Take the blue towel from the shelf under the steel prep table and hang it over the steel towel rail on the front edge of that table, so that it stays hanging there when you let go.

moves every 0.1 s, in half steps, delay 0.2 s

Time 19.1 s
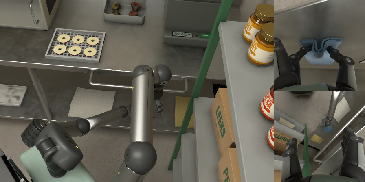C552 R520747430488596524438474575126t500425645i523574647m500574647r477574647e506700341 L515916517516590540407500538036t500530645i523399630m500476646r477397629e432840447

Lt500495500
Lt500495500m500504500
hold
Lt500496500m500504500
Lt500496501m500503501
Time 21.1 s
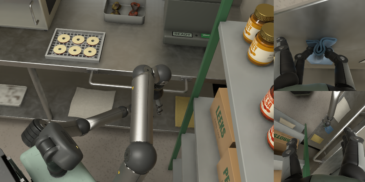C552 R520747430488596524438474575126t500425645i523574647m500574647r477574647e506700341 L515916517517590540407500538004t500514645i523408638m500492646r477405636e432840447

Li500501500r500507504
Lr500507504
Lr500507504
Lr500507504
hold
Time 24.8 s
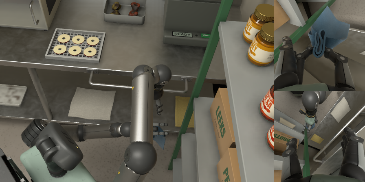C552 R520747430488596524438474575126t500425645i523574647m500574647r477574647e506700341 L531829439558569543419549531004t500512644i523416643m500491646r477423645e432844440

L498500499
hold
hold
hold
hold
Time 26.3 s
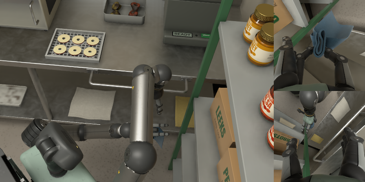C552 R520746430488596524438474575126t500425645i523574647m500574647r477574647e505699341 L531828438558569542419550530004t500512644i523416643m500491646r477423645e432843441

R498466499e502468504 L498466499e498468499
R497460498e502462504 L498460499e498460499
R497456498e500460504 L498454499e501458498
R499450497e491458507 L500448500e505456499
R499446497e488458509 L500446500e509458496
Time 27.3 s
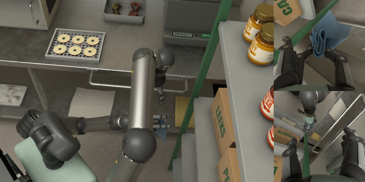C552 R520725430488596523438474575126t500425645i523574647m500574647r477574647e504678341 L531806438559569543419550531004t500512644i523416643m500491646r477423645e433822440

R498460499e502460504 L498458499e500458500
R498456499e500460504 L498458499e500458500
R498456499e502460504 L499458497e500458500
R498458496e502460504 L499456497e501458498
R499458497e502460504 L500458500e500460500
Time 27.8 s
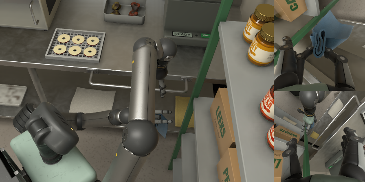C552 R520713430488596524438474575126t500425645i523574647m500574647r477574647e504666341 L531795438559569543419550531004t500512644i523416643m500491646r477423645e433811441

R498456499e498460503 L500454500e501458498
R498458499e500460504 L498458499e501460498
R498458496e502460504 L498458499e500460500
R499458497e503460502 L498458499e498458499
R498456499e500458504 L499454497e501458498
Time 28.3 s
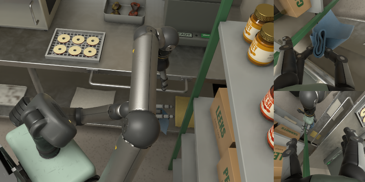C552 R520702430488596524438474575126t500425645i523574647m500574647r477574647e504655341 L531783438559569543419550531004t500512644i523416643m500491646r477423645e433799440

R498458499e500460504 L499456497e500458500
R497456498e500460504 L498454499e502458501
R498456496e500460504 L498456499e500458500
R499458497e502460504 L498458499e498458499
R499458497e502460504 L498458499e501460498
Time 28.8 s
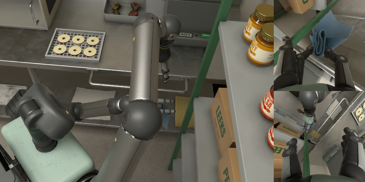C552 R520690430488596524438474575126t500425645i523574647m500574647r477574647e504643341 L531772438559569543419550531004t500512644i523416643m500491646r477423645e433788441

R498458499e501460503 L498458499e501458498
R497456498e500460504 L499456497e501458498
R498456496e500460504 L499454497e501458498
R498456499e499460506 L498454499e503458499
R498460499e502462504 L498460499e500460500
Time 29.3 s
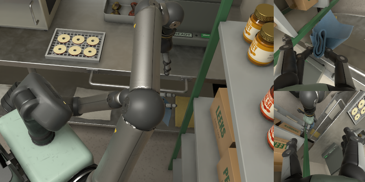C552 R520679430488596524438474574126t500425645i523574647m500574647r477574647e504632341 L531760438559569543419550531004t500512644i523416643m500491646r477423645e433776440

R498458499e500460504 L498458499e500460500
R498458496e500460504 L498458499e500460500
R498458496e502462504 L498458499e500458500
R498460496e502462504 L499458497e500460500
R499460497e500462504 L499458497e501460498
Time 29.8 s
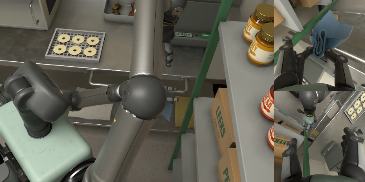C552 R520667430488596524438474575126t500425645i523574647m500574647r477574647e504621341 L531749438559569543419550531004t500512644i523416643m500491646r477423645e433765441

R498458499e499462506 L498458499e501460498
R498458499e500460504 L498458499e501460498
R497458498e500460504 L498456499e501460498
R498460496e502462504 L499458497e500460500
R498464496e508464502 L499464497e497460501
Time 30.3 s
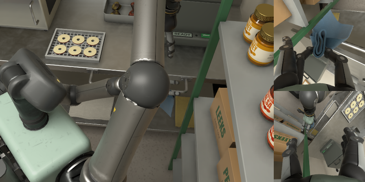C552 R520657430488596524439474575126t500425645i523574647m500574647r477574647e504610341 L531738438559569543419550531004t500512644i523416643m500491646r477423645e433754440

R499470497e513464501 L498470499e492462502
R499478497e509474501 L498476499e495472501
R497484498e502484504 L498484499e498484499
R497490498e500494504 L498490499e501492498
Le501496498
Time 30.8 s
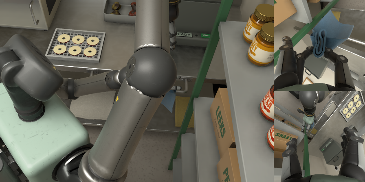C552 R520649430488596524439474575126t500425645i523574647m500574647r477574647e506601340 L531730438559569543419550531004t500512644i523416643m500491646r477423645e432746441

hold
hold
hold
hold
L505480499502502492500
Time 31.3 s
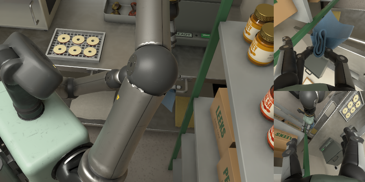C552 R520648430488596524438474575126t500425645i523574647m500574647r477574647e506601340 L531730438559569543419550531004t500512644i523416643m500491646r477423645e432745441

L514460504504504486500
L515444521504498486500
L514436539503490488500
R499498497 L506442552502484492500
L500450558501480498500
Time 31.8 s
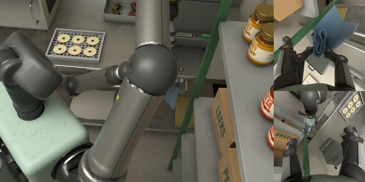C552 R520648430488596524438474575126t500425645i523574647m500574647r477574647e506601340 L534719443564562546423556531004t500512644i523416643m500491646r477423645e435742444

L498464555501482503500
L497476552501484503500
L496488549501486503500
L496500549500488504500
L496522537
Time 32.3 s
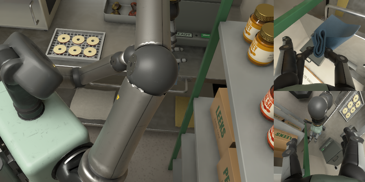C552 R520648430488596524438474575126t500425645i523574647m500574647r477574647e506601340 L534711457556562555419556520004t500512644i523416643m500491646r477423645e439736448

L497546524500496500500
L500562512
L499570502
L499572497500500500500
L499572495501500503500
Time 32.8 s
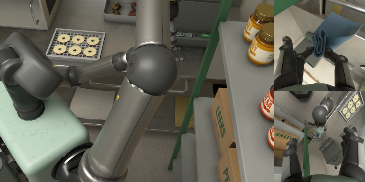C552 R520648430488596524438474575126t500425645i523574647m500574647r477574647e506601340 L534722465552563557417554516004t500512644i523416643m500491646r477423645e434737451

L498574487500500504500
L499570483499500506500
L498566473499500509500
L496560463499498513500
L497550454499498518500
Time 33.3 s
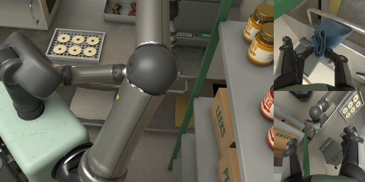C552 R520648430488596524438474575126t500425645i523574647m500574647r477574647e506601340 L534742463550565557415551516004t500512644i523416643m500491646r477423645e426739454

L497542450498498520500
L496538451499498521500
L497538454498498522500
L499542460498498522500
L498548468499498518500
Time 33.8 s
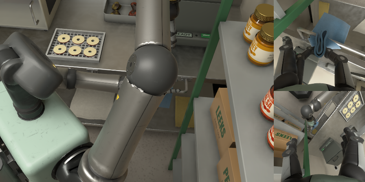C552 R520648430488596524438474575126t500425645i523574647m500574647r477574647e506601340 L533757450535574557407533513004t500513644i523416643m500492646r477423645e432740448

L498554480500500516500
L499556490499500513500
L500556500
L499554509500500504500
L499542513
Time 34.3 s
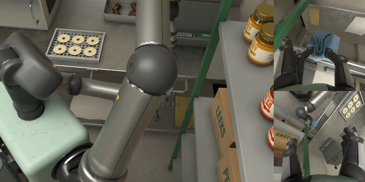C552 R520648430488596524438474575126t500425645i523574647m500574647r477574647e506601340 L533772446524578557403521513004t500513644i523416643m500492646r477423645e435742443

L498528511
L499512506
L499502502
hold
hold
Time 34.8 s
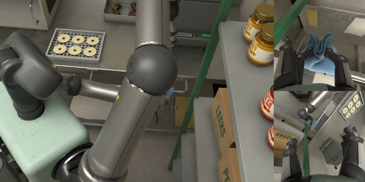C552 R520648430488596524438474575126t500425645i523574647m500574647r477574647e506601340 L533779448523579557403520513004t500513644i523416643m500492646r477423645e434742444

hold
hold
hold
hold
hold
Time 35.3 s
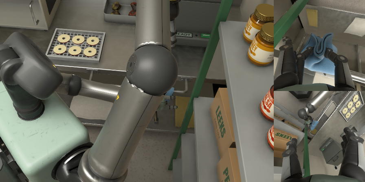C552 R520648430488596524438474575126t500425645i523574647m500574647r477574647e506601340 L533779448523579557403520513004t500513644i523416643m500492646r477423645e434742444

hold
hold
hold
hold
hold
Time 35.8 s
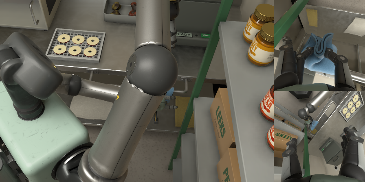C552 R520648430488596524438474575126t500425645i523574647m500574647r477574647e506601340 L533779448523579557403520513004t500513644i523416643m500492646r477423645e434742444

hold
hold
hold
Li500497498
Lt500478488i500493496m500531480r500496499
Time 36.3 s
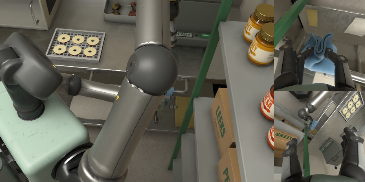C552 R520648430488596524438474575126t500425645i523574647m500574647r477574647e506601340 L533779448523579557403520513004t500513644i523416643m500492646r477423645e434742444

Lt500498497i500487491m500507495r500486493
Lt500517500i500487491m500482500r500479487
Lt500521500i500486488m500475501r500485491
Lt500522500i500490492m500474501r500488491
Lt500512501i500493494m500486501r500493494
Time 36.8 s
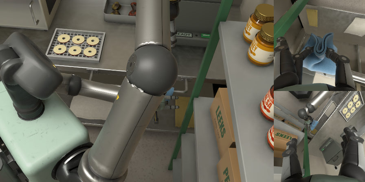C552 R520648430488596524438474575126t500425645i523574647m500574647r477574647e506601340 L533779448523579557403520513019t500520644i523406636m500484645r477407636e434742444

Lt500504500i500496496m500496500
Lt500502500i500497497m500499500r500496496
L498498487t500504500m500497500r500497497
L498498473t500508500i500499499m500493500
L496498456t500510500m500490500
